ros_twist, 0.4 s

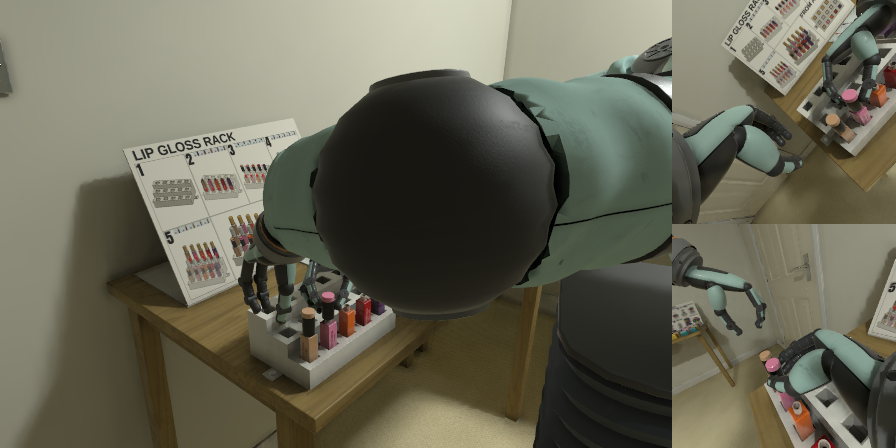R 482 92 100, -31 82 -48, 93 38 4, 13, tips 13 26 104, 18 52 105, 3 51 105. L 511 197 142, 0 1 -100, -91 42 0, 26, tips 13 -20 105, 18 -59 105, 3 -59 105. Base. Camera 224 652 466, 37 -85 -37, -92 -40 0

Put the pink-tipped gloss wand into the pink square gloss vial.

right_twist: {linear: {x: -0.001, y: -0.001, z: -0.009}, angular: {x: 0.00, y: 0.00, z: 0.00}}
right_gripper: {position: 0.008}
right_thumb: {thumb_x: -0.002, thumb_y: -0.013, thumb_z: 0.005}
right_index: {index_x: 0.001, index_y: 0.010, index_z: 0.004}
right_middle: {middle_x: 0.000, middle_y: 0.003, middle_z: 0.002}
left_twist: {linear: {x: 0.000, y: 0.000, z: 0.000}, angular: {x: 0.00, y: 0.00, z: 0.00}}
left_gripper: {position: 0.026}
left_thumb: {thumb_x: 0.000, thumb_y: 0.000, thumb_z: 0.000}
left_index: {index_x: 0.000, index_y: 0.000, index_z: 0.000}
left_middle: {middle_x: 0.000, middle_y: 0.000, middle_z: 0.000}
cmd_vel: {linear: {x: 0.000, y: 0.000}, angular: {z: 0.000}}
